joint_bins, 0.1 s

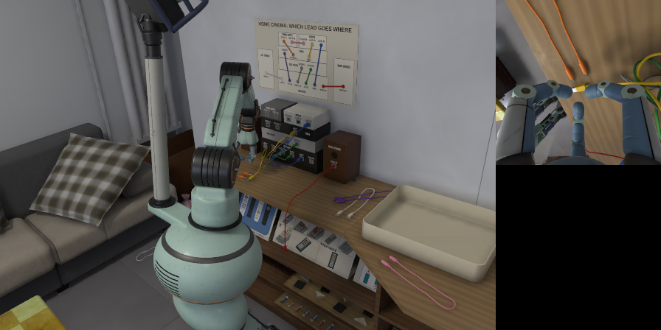R joints -35 49 77 2 49 82, 453 364 85, -9 6 -99, 65 -75 -10, 22, tips 0 -19 133, 17 10 132, -17 10 133. Torso joints 277. Base. Camera -715 -866 923, 61 65 -45, 70 -71 -7

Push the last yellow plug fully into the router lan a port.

130 130 124 129 134 106 40 128 128 128 128 128 128 128 128 128 128 128 128 128
